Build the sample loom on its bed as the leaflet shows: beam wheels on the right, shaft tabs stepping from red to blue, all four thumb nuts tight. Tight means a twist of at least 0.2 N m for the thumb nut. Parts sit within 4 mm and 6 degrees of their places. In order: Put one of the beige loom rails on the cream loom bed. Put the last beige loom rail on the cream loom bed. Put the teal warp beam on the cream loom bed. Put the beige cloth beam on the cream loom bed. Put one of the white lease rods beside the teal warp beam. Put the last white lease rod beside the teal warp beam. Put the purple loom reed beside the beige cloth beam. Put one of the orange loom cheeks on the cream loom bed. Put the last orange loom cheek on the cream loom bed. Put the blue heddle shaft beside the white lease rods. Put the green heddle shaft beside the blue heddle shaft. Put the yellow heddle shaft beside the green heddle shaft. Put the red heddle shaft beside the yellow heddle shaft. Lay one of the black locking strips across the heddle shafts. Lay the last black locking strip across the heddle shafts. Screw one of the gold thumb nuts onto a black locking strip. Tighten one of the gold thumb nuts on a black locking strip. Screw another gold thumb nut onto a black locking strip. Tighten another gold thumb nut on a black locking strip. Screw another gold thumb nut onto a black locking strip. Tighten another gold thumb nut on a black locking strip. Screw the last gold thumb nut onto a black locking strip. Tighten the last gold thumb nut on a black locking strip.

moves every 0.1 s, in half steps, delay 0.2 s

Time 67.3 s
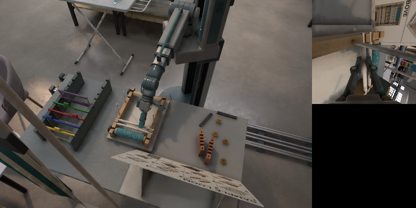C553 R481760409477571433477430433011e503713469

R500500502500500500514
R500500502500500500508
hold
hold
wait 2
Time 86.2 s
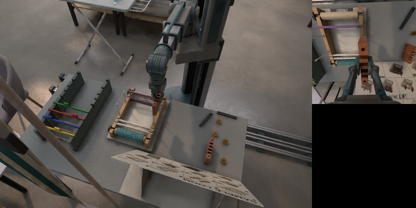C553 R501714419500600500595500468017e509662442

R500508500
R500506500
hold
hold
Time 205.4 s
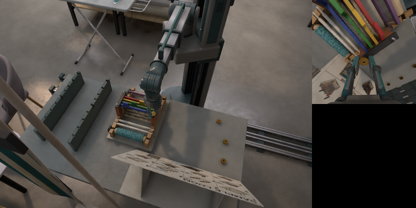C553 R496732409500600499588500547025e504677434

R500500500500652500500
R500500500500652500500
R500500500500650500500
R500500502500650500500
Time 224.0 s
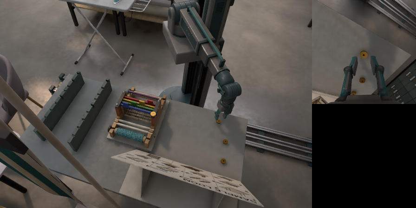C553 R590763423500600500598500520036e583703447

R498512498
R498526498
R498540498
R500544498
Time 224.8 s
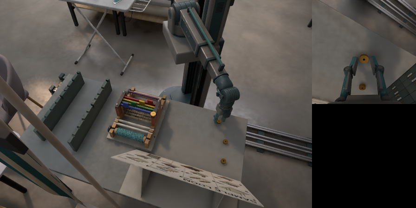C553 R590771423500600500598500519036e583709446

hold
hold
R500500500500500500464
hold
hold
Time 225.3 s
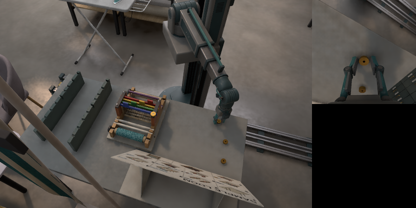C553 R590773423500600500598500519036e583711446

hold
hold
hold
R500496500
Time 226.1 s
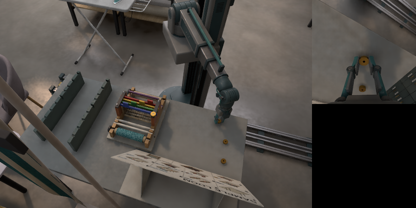C553 R589771423500600500598500519025e583711446

R441410509500458500500
R423418511500450500500
R403426517500448500500
R388430521500448500500
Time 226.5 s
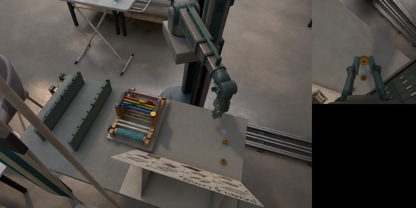C553 R582757423500600500593500536025e578700447

R380432524500448500500
R380436524500446502500
R384442523500444502500
R386448521500444502500
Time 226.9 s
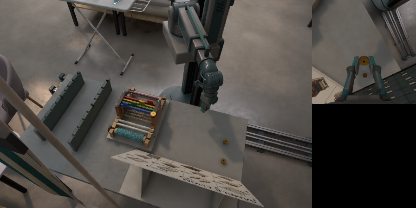C553 R563745426501600500577499563025e562689451

R386452521500444502500
R384456521500444502500
R384460523500444502500
R382464524500444500500
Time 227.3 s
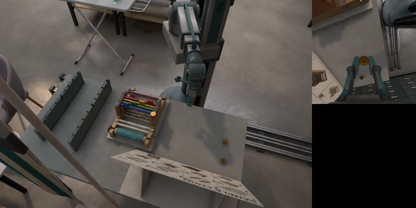C553 R544736430501600500552500585025e546682455

R380468524500444500500
R380472524500444502500
R380476526500444502500
R378478526500444502500
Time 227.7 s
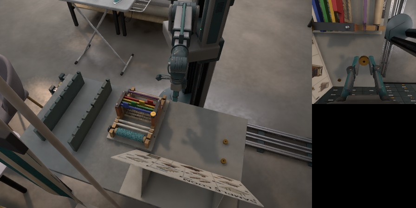C553 R523729434501600500521500598025e529676459

R376484524500444502500
R374490523500444502500
R374494523500444502500
R374496523500444500500
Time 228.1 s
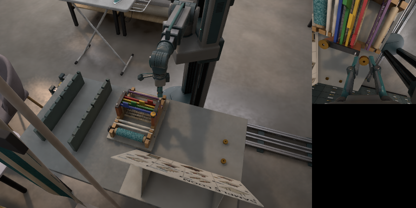C553 R503726438501600500488500599025e512673462

R372498525500444500500
R372500527500446502500
R372500527500452502500
R376500526500462502500
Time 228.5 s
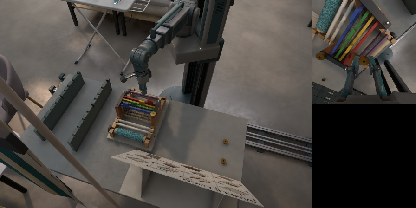C553 R481725442501600500456500590025e494672464

R396500520500476500500
R421502515500486502500
R455504507
R480506502500498502500
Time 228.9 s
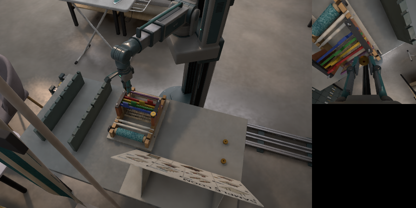C553 R461725446501600500438501579025e476672467

R494506501
R500506500
R500504500
hold
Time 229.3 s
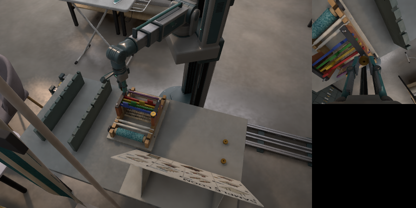C553 R457726447500600500437500578025e471673467

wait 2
R500502500
R502506500
R502508500
R502510500
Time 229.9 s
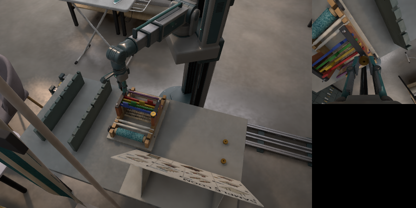C553 R457727447500600500437500578025e471673467

R500510500
R500510500
R500510500
R502510500
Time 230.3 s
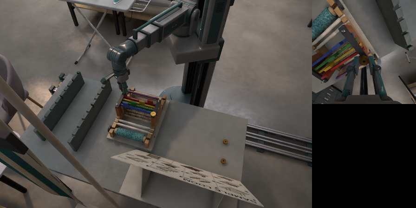C553 R457728447500600500437500578025e471675467

R502510498
R500510498
R500512500
R500512500
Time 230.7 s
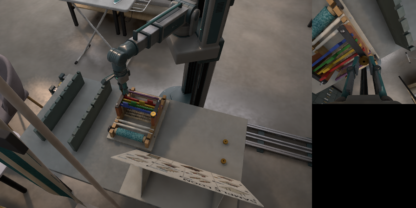C553 R457730446500600500437500578025e471676467

R500510500
R500500500
hold
hold
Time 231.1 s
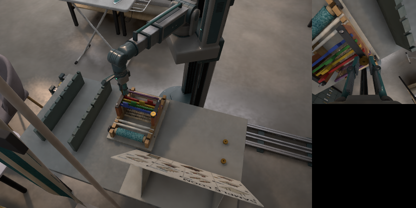C553 R457731446500600500437500578024e471677467

hold
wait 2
R502500498500550500500
R500500498500600500500
R500500498500636500500
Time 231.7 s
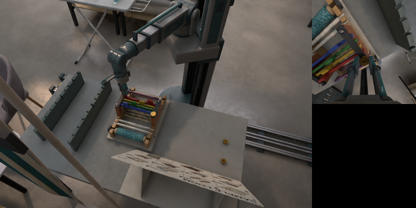C553 R457731446500600500437500578024e471677467

R500500498498646500500
R500500498498650500500
R500500498500650500500
R500500498500650500500
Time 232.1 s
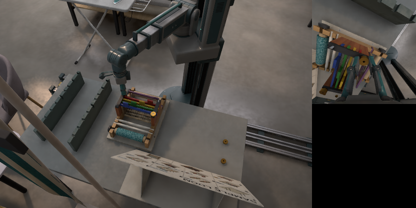C553 R456731446500600500499500600024e471677467

R500502498500650500500
R500502498498650500500
R500502498500650500500
R500502498500650500500
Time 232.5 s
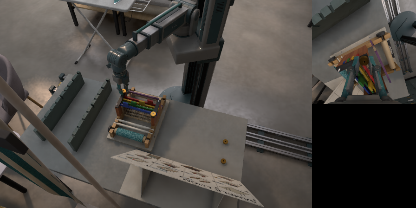C553 R456731447500600500577500564024e471677467

R500502498500652500500
R500502498500652500500
R500502498500650500500
R500500498500650500500
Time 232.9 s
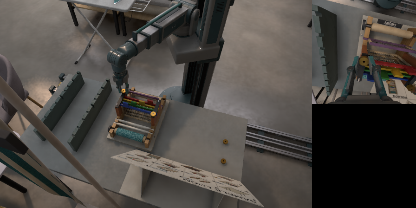C553 R456731447500600500598500480024e471677467

R500500498500650500500
R500500498500650500500
R500500498500650500500
R500500498500650500500
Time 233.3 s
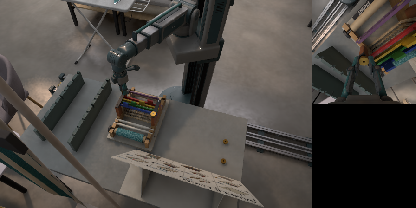C553 R456732448500600500545500411024e471677467

R500500498500652500500
R500500498500652500500
R500500498500650500500
R500500498500650500500
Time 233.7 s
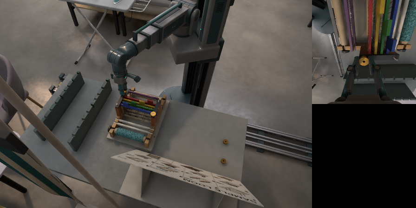C553 R457732448500600500459500409024e471677467

R500500498500650500500
R500500498500650500500
R500500498500642500500
R500500498500602500500
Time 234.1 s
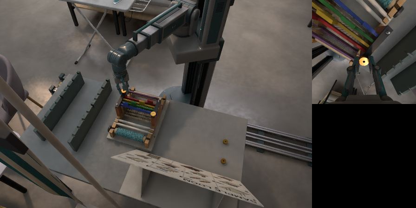C553 R457732447500600500403500475024e471677467

hold
hold
hold
hold
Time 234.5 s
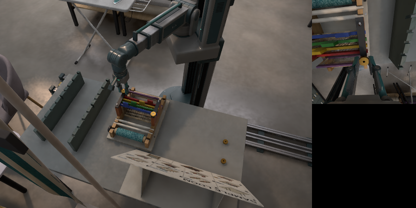C553 R457732447500600500408500539024e471677467

R500500498500450500514
R500500500500400500507
R500500500500362500500
R500500502500352500500
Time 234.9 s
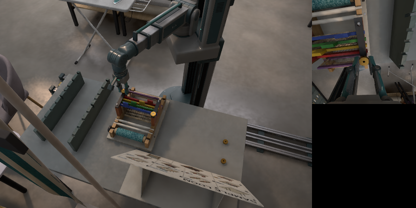C553 R457732447500600500406500535025e471677467

R500500500500350500500
R500500500500350500500
R500500500500348500500
R500500500500348500500
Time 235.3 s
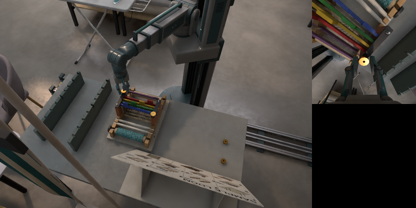C553 R457732447500600500411500454031e471677467

R500500500500348500500
R500502500500350500500
R500502500500350500500
R500502500500350500500
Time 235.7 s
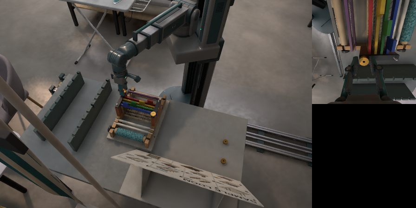C553 R457732448500600500481500402031e471677467

R500500500500348500500
R500498502500348500500
R500498500500348500500
R502500500500350502500
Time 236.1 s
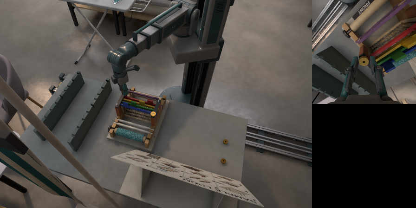C553 R456732448500600500565500424031e471677467

R502500500500350502500
R500502500500350500500
R500500500500348500500
R498500500500348500500
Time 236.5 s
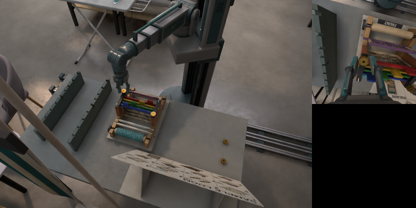C553 R456732447500600499600500503031e471677467

R500500500500348500500
R500500500500350500500
R500500500500350500500
R500500500500350500500
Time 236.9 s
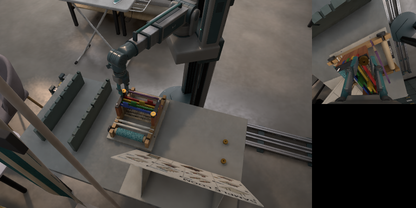C553 R456732446500600500560500580031e471677467

R500500500500348500500
R500500500500356500500
R500500500500398500500
hold
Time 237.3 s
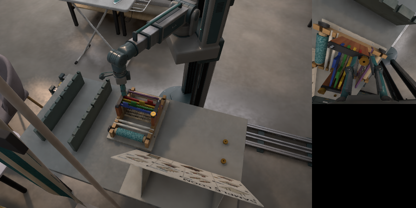C553 R457732446501600500475500597031e471677467

hold
R500500500500496500500
hold
hold
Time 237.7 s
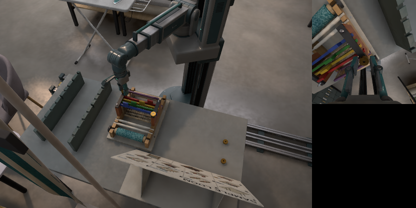C553 R457732446501600500435500576031e471677467

hold
R500500500500550500469
R500500500500600500500
R500500500500638500500
R500500500500648500500
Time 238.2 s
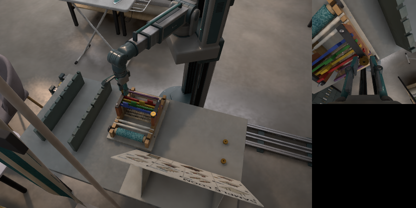C553 R457732446501600500440500580030e471677467

R500500500500650500500
R500500500500650500500
R500502500500652500500
R500502500500652500500
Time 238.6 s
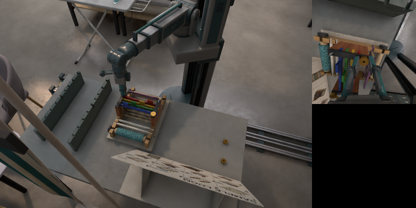C553 R456732446501600500519500598024e471677467

R500502500500652500500
R500500500500650500500
R500500500500650500500
R500500500500650500500
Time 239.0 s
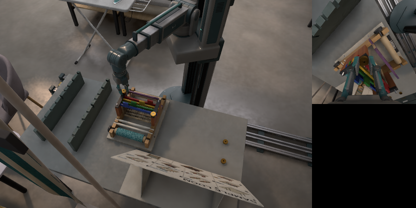C553 R456732447500600499589500546024e471677467

R500500500500652500500
R500500500500652500500
R500502500500652500500
R502502500500652500500
